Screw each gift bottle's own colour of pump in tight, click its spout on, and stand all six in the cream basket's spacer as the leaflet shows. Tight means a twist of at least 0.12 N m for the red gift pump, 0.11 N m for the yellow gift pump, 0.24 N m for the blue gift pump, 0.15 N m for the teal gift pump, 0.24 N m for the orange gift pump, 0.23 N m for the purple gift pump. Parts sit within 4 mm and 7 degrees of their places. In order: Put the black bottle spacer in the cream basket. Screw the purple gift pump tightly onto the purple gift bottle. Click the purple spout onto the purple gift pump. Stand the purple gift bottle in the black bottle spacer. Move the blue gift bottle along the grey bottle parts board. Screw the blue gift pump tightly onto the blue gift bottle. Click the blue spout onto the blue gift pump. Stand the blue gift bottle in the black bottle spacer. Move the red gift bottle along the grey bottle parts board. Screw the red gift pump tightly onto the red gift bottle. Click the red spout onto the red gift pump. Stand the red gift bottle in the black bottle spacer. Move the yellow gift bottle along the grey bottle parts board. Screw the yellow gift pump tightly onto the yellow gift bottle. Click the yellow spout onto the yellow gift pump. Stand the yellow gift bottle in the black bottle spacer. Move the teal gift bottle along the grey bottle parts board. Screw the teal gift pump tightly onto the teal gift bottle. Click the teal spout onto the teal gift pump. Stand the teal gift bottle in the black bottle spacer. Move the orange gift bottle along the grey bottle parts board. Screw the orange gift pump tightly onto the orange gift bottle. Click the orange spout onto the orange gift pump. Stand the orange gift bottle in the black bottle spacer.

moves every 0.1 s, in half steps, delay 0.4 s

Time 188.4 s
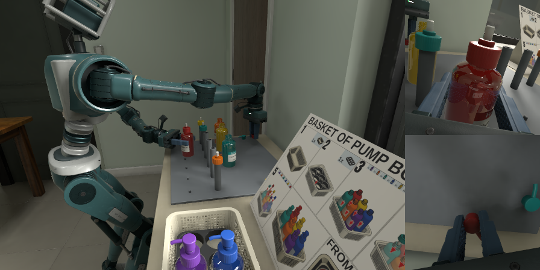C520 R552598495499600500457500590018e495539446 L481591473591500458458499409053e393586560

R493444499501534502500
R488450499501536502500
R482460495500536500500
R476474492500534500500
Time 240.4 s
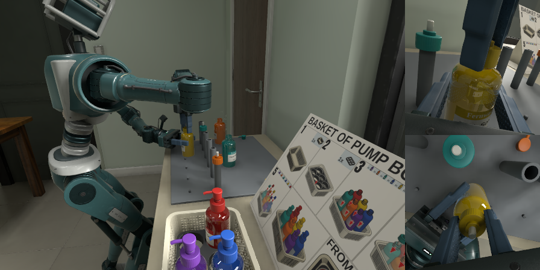C520 R477582475501600500553499415031e490531401 L481591473591501458458500409053e393585560

R501502502500556500500
R501502502501552502500
R499502503501548502500e501496502
R499502503502544499500
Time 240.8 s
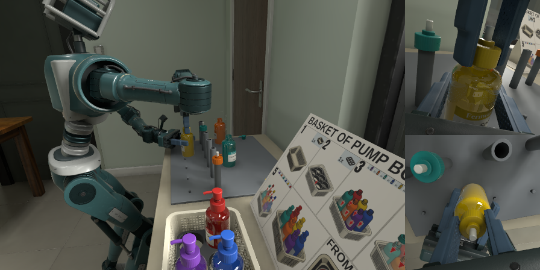C520 R477582475501600499509499400032e490532401 L481591473590500457457499410053e393585561

R499502503502538499500
R499502503500522500500
hold
hold
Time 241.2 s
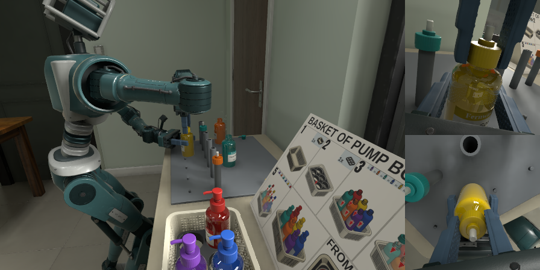C520 R477582475500600499474499404032e490532401 L481591473590500457457499410053e393585561

hold
R499502503501502502514
R499502503501502502509
hold
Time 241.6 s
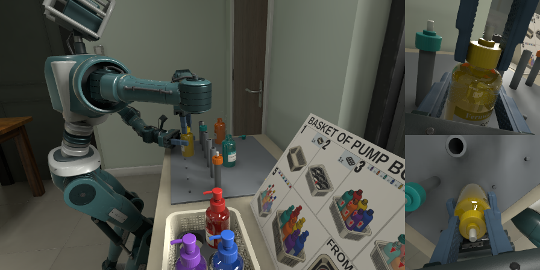C520 R477582475501600498462499408031e490532402 L481591473590500457457499410053e394586561

hold
hold
R502500499
hold
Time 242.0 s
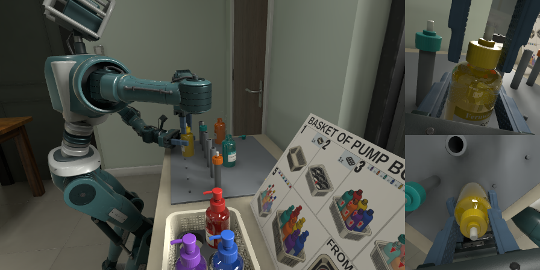C520 R477583475500600499461499408040e490532402 L481591473591500458458499409053e394586561

hold
hold
R500494500500496500500
R500486500500490500500
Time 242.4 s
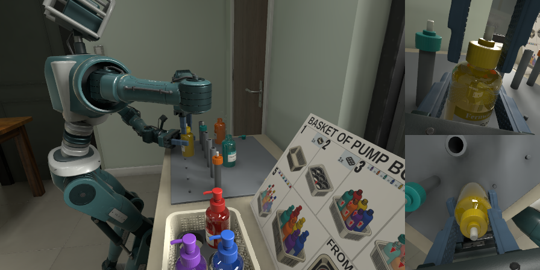C520 R477583475500600499461499408040e490532402 L481591473591501458458500409053e394586560

R500476500502484499500
R500468500502478499500
R500462500500472500500
R504458498498468501500
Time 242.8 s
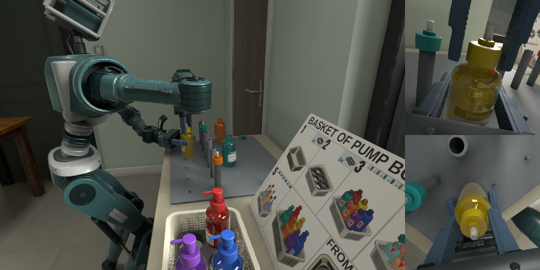C520 R477582475500600499462499407040e490531402 L481591473591501458458500409053e394586560

R510466493500466500500
R517478485500464500500
R524490477500464500500
R530496474500464500500
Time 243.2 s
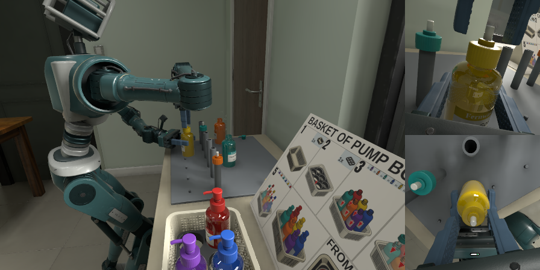C520 R477576475500600500476500403040e490529402 L481591473591500458458500409053e394586560

R529500472500466500500
R529498472500464500500
R530498474499464498500
R529498477499466498500
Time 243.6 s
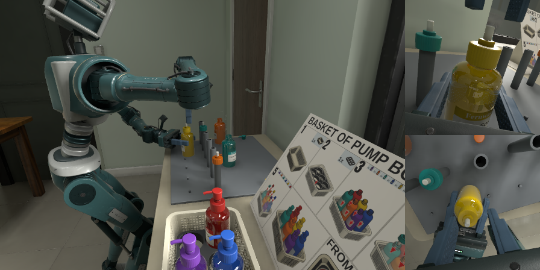C520 R481570471500600500506500400040e489528399 L481591473591501458458500409053e394586560

R528498475500466500500
R527498473500464500500
R527498473500464500500e484492477
R528500475500464500500
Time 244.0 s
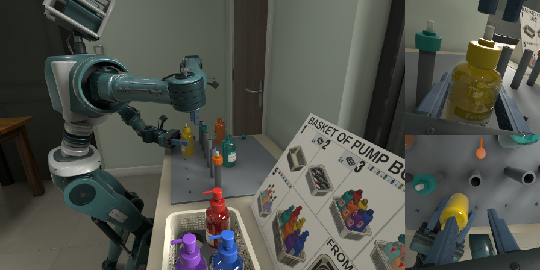C520 R486570466501600500529499404040e486528392 L481591473591501458458500409053e394586560

R528498475500466500500
R529498472500464500500
R531498472500464500500
R529498472499466498500
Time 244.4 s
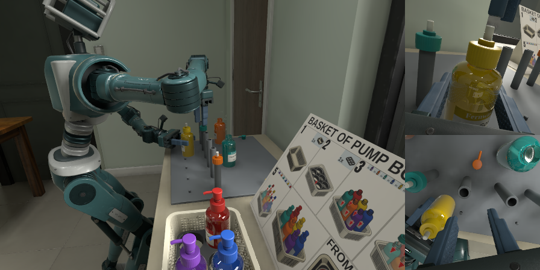C520 R493569460501600500555500417040e482527388 L481591473591500458458500409053e394585560

R530498474499466498500
R528496475500464500500
R530496474500464500500
R530496474500464500500
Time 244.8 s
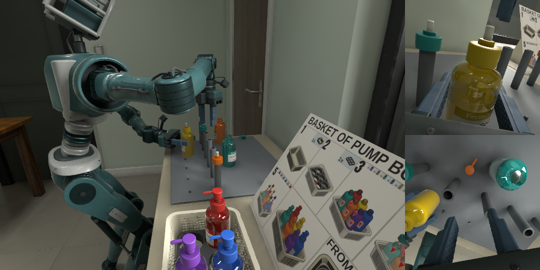C520 R500569454500600500575500434040e479527384 L481591473591501458458500409053e394585560

R529498472500464500500
R527498473500464500500
R527498473500464500500
R527498473500466500500
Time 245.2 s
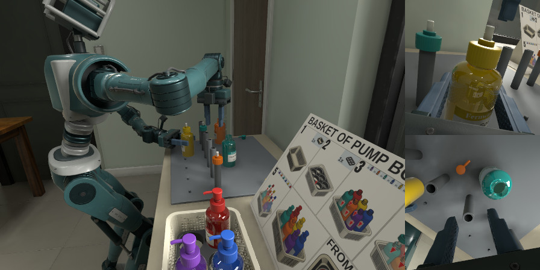C520 R506569448501600500590499456040e477526381 L481591473591501458458500409053e394585560

R526500472500466500500
R525504474499464498500
R524508477499464498500
R524510477500466500500
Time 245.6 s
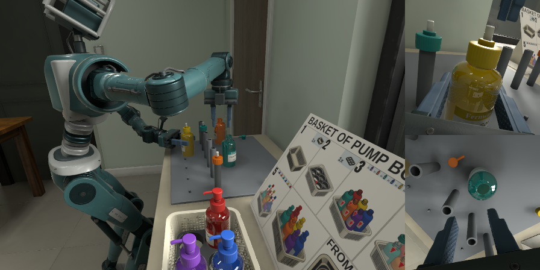C520 R512568443500600501598500481040e475526379 L481591473591500458458500409053e394585560

R524510477500466500500
R524512477500464500500
R524512477500464500500
R524512477500464500500
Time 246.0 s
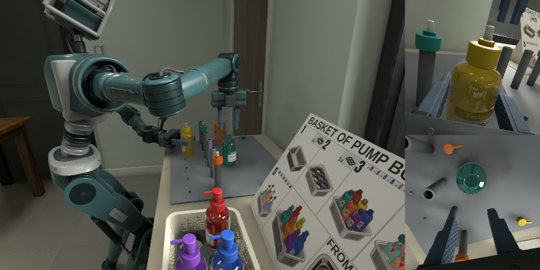C520 R517569437501600501600499507040e474526377 L481591473591500458458500409053e394585560

R526514476500464500500
R524514477499466498500
R524512477499466498500
R525510479500464500500
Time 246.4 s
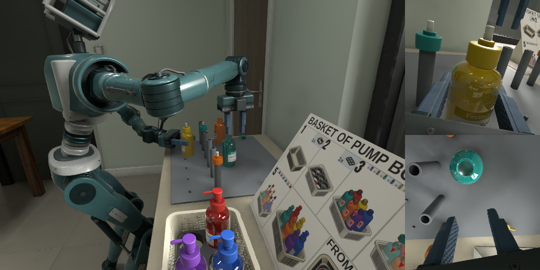C520 R522571433500600501596500530040e473526377 L481591473591501458458500409053e394585560

R525510479500464500500
R523510480500464500500
R523510478500464500500
R524512477500464500500
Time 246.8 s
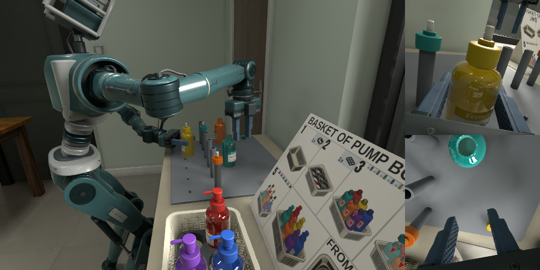C520 R528574427500600501583499556040e473527376 L481591473591500458458500409053e394585560

R524512477500466500500
R524512477500466500500
R524510477499464498500
R524512477499464498500
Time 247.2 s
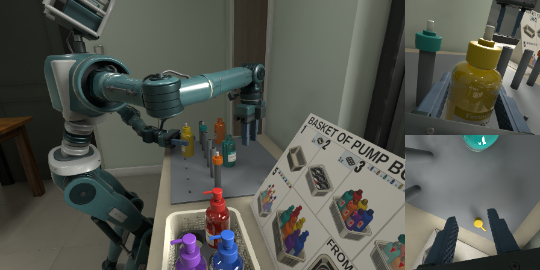C520 R533576423500600501565499576040e473527377 L481591473591501458458500409053e394585560

R523512480500466500500
R525512479500464500500
R525510479500464500500
R525514479500466500500
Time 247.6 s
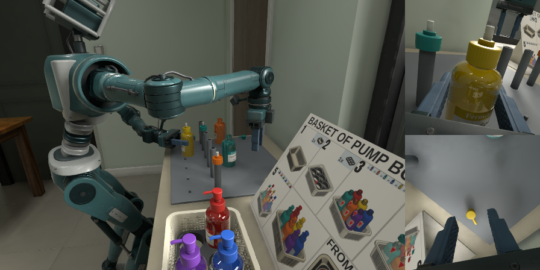C520 R538579418500600501543499590040e474528378 L481591473591501458458500409053e394585560

R522530480499468498500
R515548486499470498500
R507558492500478500500e506504504
R504560498500486500500
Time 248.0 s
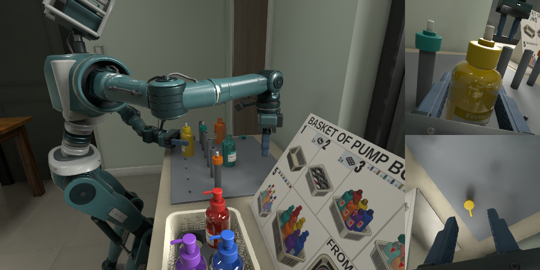C520 R542581414499600501521499598040e475529379 L481591473591501458458500409053e394585560

R503554501500492500500
R500546500500494500500
R498534501500494500500
R500522500
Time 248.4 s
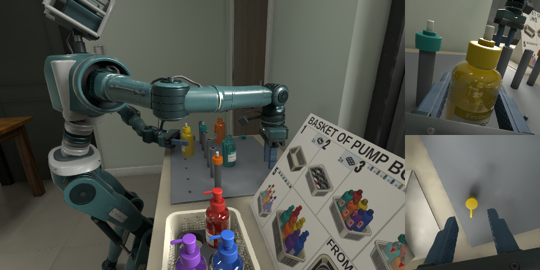C520 R546592411499600501499499600040e477530381 L481591473591501458458500409053e394585560

R500512500500498500500
hold
hold
hold
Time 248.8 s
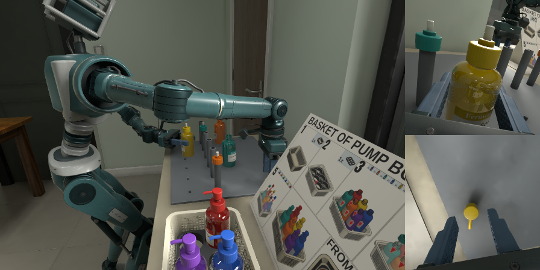C520 R546601411499600500494499600040e478532382 L481591473591501458458500409053e394585560

R500502500
R500508500
R499514498
R499518498
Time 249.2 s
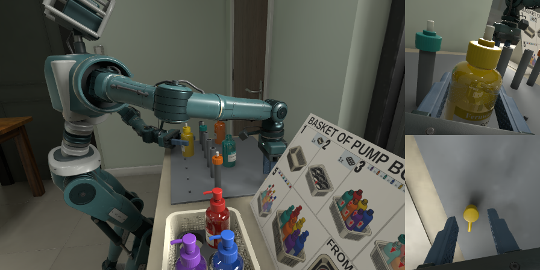C520 R546602411499600500493499600040e478532382 L481591473591500458458500409053e394585560

R499518498
R498518501
R498516501
R500514500
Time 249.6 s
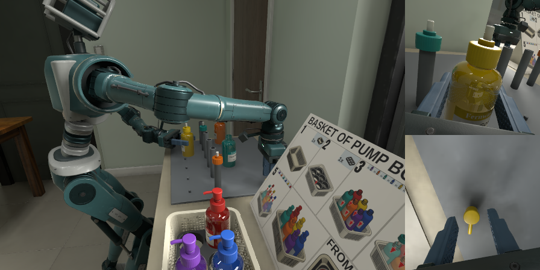C520 R546604411499600500494499600040e478532382 L481591473591501458458500409053e394585560

R502510499
R502506499
R500504500
hold
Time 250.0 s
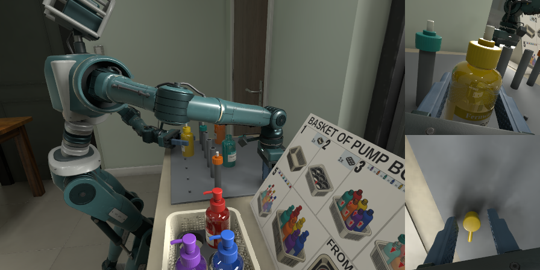C520 R546607411499600501494499600040e478533383 L481591473591501458458500409053e394585560

hold
hold
R500502500500500500460
hold
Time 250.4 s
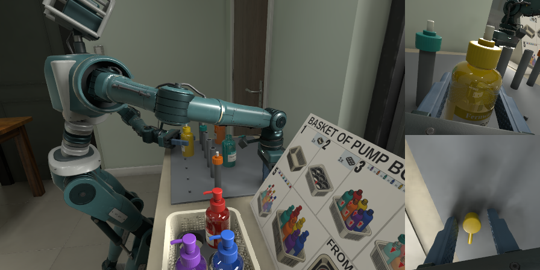C520 R546608411499600501494499600040e478534383 L481591473591500458458500409053e394586560

hold
hold
R500502500
hold
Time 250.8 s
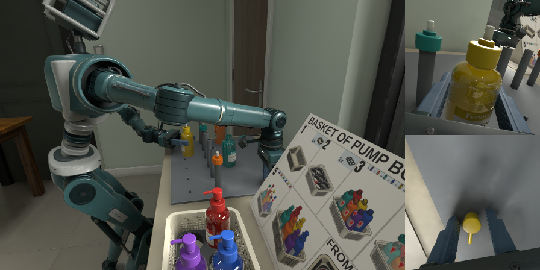C520 R546608411499600501494499600032e478534383 L481591473591500458458500409053e394585560

hold
hold
R500488500
R498472501
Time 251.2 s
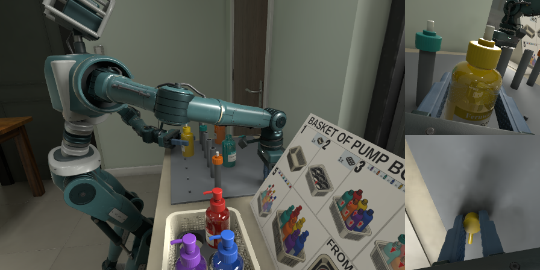C520 R546608410499600501494499600019e478534383 L481591473591500458458500409053e394585560

R498454501
R496442502500504500500
R494430510500516500500
R491426518500526500500
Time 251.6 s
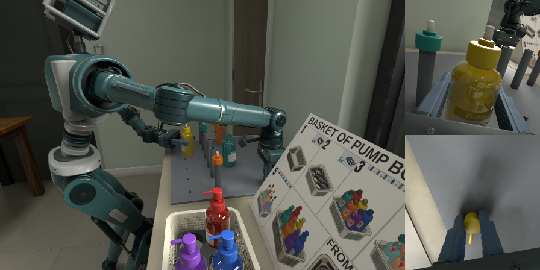C520 R546607410499600500493499600019e478533383 L481591473591501458458500409053e394585560

R487428520500532500500
R486430520500536500500
R484434521500536500500
R484436521501536502500
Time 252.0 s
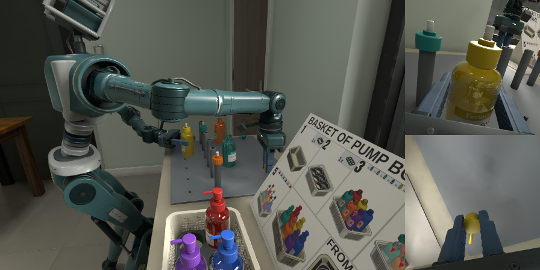C520 R545596411499600501499499600019e476531380 L481591473591500458458500409053e394585560

R481452520501534502500
R478466524500534500500
R475480526500536500500
R473488527500536500500
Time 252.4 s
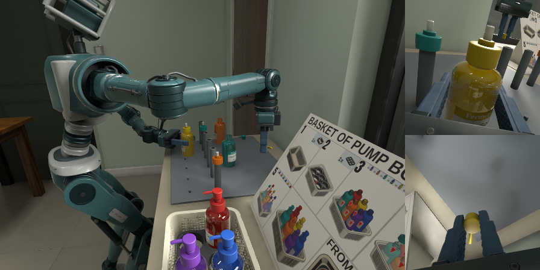C520 R541579416500600501527499596019e475528379 L481591473591500458458500409053e394586560

R470494526501536502500
R472494525501534502500
R472492525500536500500
R470492526500536500500
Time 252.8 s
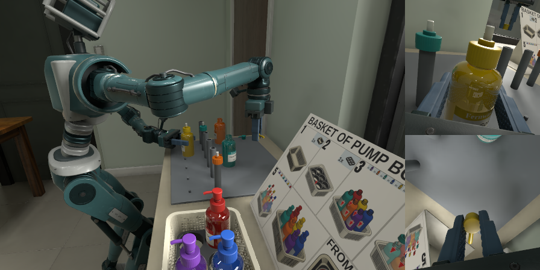C520 R537572421500600501551499586019e475527379 L482591473591500458458500409053e394586560

R470492526500536500500
R473494527500534500500
R471494528500536500500
R470494526501534502500
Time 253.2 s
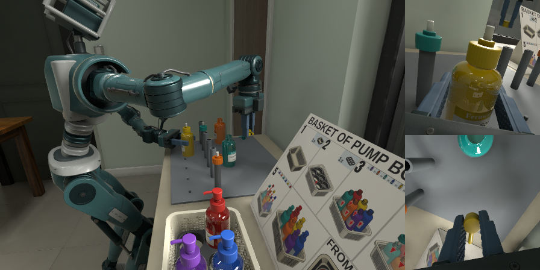C520 R530570427500600501572499570019e474527378 L482591473591500458458500409053e394586560

R469492524501534502500
R472492525500536500500
R470492526500536500500
R470494526500534500500
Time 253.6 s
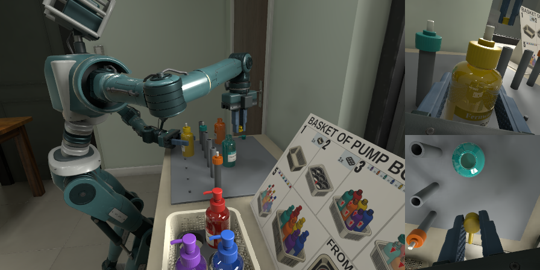C520 R524569432501600500587499549019e474527378 L482591473591500458458499409053e394586560

R470494526500536500500e504494503
R472494525500536500500
R471496528503536501500
R469498528501534502500
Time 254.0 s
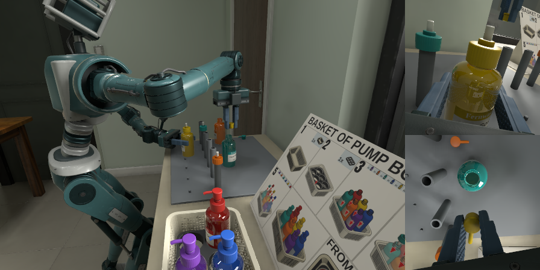C520 R518567438501600500597499524019e474527378 L482591473591500458458500409053e394586560

R468496529500534500500
R466496530500536500500
R468498529500536500500
R468500531500534500500
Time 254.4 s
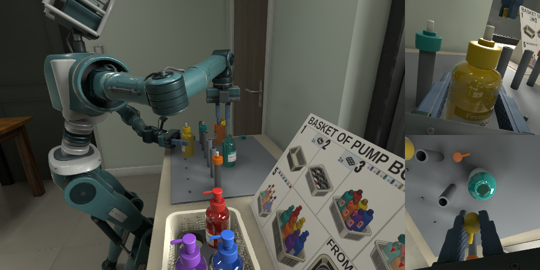C520 R512566443501600501600499502019e475526379 L482591473591500458458499409053e393585560

R468500531500534500500e512494516 Le500502500
R468500531501536502500
R467500532501536502500
R468500534500534500500
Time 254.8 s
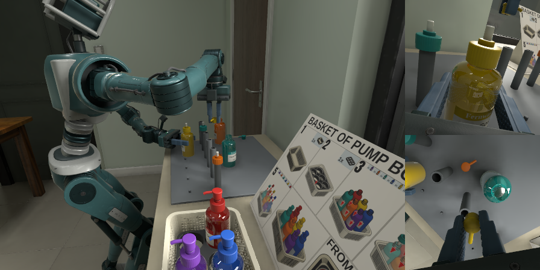C520 R504566450501600500596499472019e477526381 L482591473591500458458500409053e393585560

R469500533500536500500
R468498531500536500500
R468500529500536500500
R468500529500536500500
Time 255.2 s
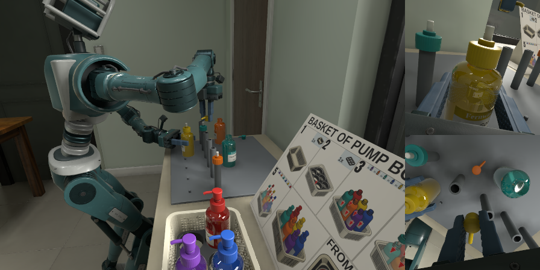C520 R497566457501600500586500449019e480526385 L482591473591500458458500409053e393585560

R468500529501536502500
R468500531500534500500
R468500531500534500500
R469500528500532500500e517494530
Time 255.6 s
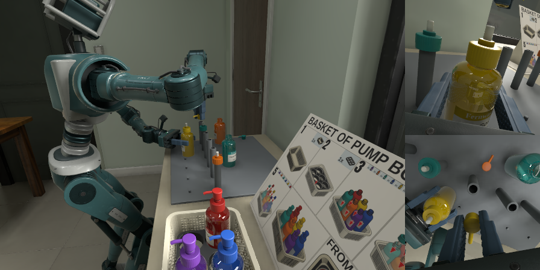C520 R491566463501600500569499428019e484526390 L482591473591500458458500409053e393585560

R472504525501528502500
R477508520500524500500
R478518515500520500500
R481524511500516500500
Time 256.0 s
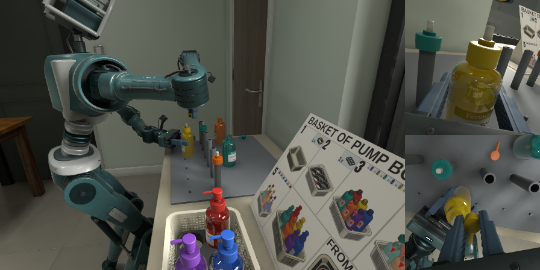C520 R485566469501600500552499414019e488526396 L482591473591500458458500409053e393585560

R486524507500512500500
R490520503500510500500
R494512501
hold
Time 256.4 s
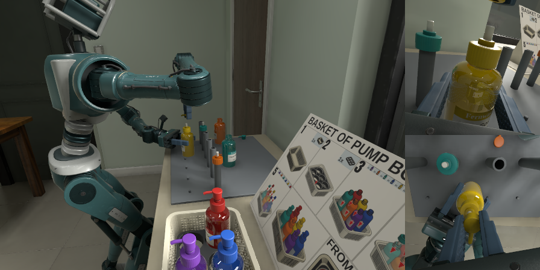C520 R479567474501600499535499406019e490526401 L482591473591500458458499409053e393585560

hold
hold
R500500500500496500500
R499502498500494500500
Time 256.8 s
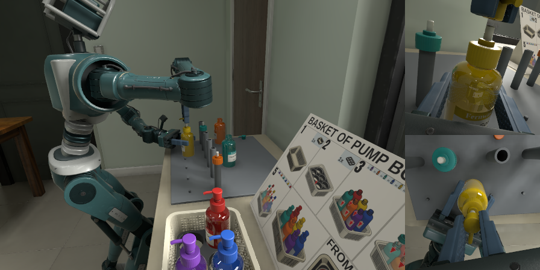C520 R477572475501600499528499404019e491528402 L482591473591500458458500409053e393585560

R499506498500494500500
R499508498
R500508500
R501508502
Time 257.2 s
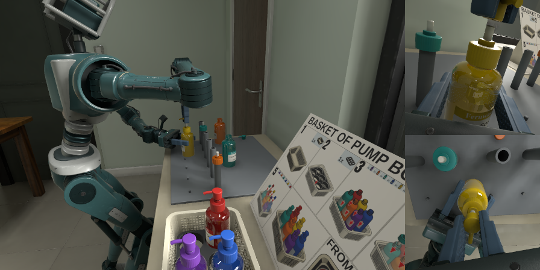C520 R477572475501600499530499405019e491528402 L482591473591500458458500409053e393585560

R501508502
R500508500
R500508500
R501510502
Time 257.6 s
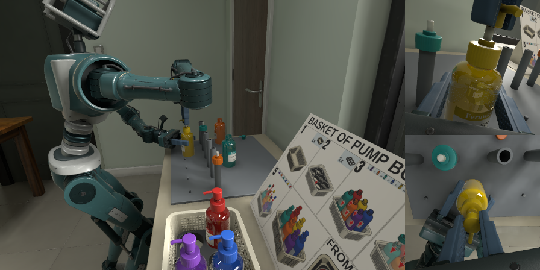C520 R477573474501600499532499405019e491528402 L482591473591500458458500409053e393585560

R501510502
R500510500
R500510500
R500512500
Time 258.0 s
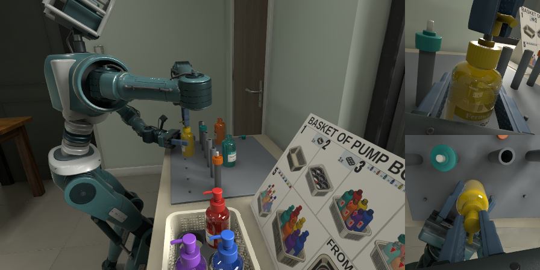C520 R477575475501600499532499405019e491529402 L482591473591500458458500409053e393585560

hold
hold
R500508500
R500504500
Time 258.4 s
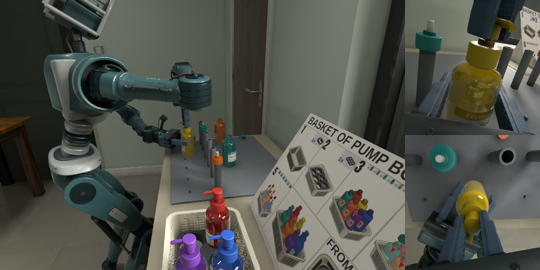C520 R477576475501600499532499405019e491529402 L482591473591501458458499409053e393585560

R500500500
R500498500
R500496500
R503494501
